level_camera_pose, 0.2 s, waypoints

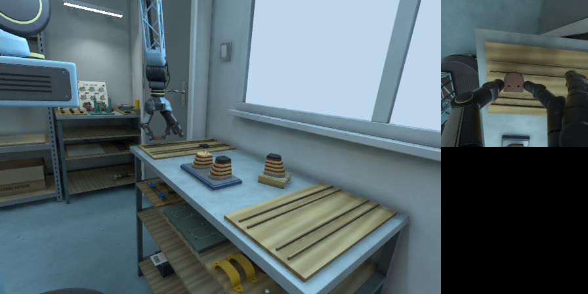R -273 239 1050, 1 100 1, 78 -2 63, 38, tips 0 -33 176, 30 106 171, 0 28 178, -30 104 172. Base. Camera 307, 2 25 97, 100 -7 0
R432560513501600501578498563038t500500500i500500500m500500500r500500500 B500500500

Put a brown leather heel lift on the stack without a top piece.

R438555506501600501568498573023t500506498i500494503m500490498r500496502
